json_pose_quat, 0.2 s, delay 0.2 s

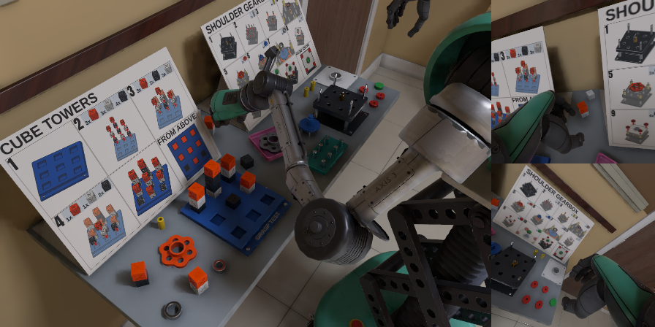R 431 -172 1034, 9 2 -100, 97 22 10, 40, tips 15 19 124, 21 74 125, 4 74 125, -12 75 122, -27 77 109. L 525 314 894, 30 -24 -92, -73 -68 -6, 22, tips 15 -21 124, 15 -73 126, 6 -44 74, -10 -40 66, -21 -39 59. Camera -134 738 1519, 57 -41 -71, -58 -82 1
{"right": {"position": [0.431, -0.172, 1.034], "rotation": [0.032, 0.622, 0.781, 0.036], "gripper": 0.040, "thumb": [0.015, 0.019, 0.124], "index": [0.021, 0.074, 0.125], "middle": [0.004, 0.074, 0.125], "ring": [-0.012, 0.075, 0.122], "little": [-0.027, 0.077, 0.109]}, "left": {"position": [0.525, 0.314, 0.894], "rotation": [0.052, 0.897, -0.395, 0.193], "gripper": 0.022, "thumb": [0.015, -0.021, 0.124], "index": [0.015, -0.073, 0.126], "middle": [0.006, -0.044, 0.074], "ring": [-0.010, -0.040, 0.066], "little": [-0.021, -0.039, 0.059]}}

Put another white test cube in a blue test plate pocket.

{"right": {"index": [0.021, 0.075, 0.125]}, "left": {"position": [0.548, 0.307, 0.877], "rotation": [0.054, 0.901, -0.383, 0.196], "gripper": 0.023, "index": [0.015, -0.072, 0.126], "little": [-0.021, -0.039, 0.058]}}
